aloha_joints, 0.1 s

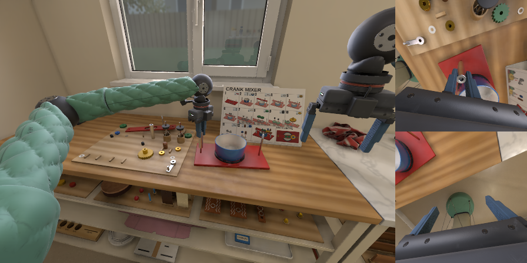R joints 114 49 -85 125 -64 99 -101, 556 -147 261, 0 0 -100, 0 -100 0, 110. L joints 97 53 -86 112 97 -97 -51, 715 246 119, 0 0 -100, 94 -34 0, 19. Torso joints 501. Base. Camera 146 34 457, 82 33 -48, 37 -93 0
[1.691, 0.926, -1.500, 1.951, 1.695, -1.695, -0.885, 0.17, 1.991, 0.847, -1.488, 2.182, -1.118, 1.727, -1.759, 1.00, 0.501, 0.000, 0.000, 0.000]

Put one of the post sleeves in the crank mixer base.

[1.667, 0.929, -1.506, 1.957, 1.672, -1.675, -0.885, 0.14, 1.991, 0.847, -1.489, 2.182, -1.118, 1.727, -1.760, 1.00, 0.500, 0.000, 0.000, 0.000]
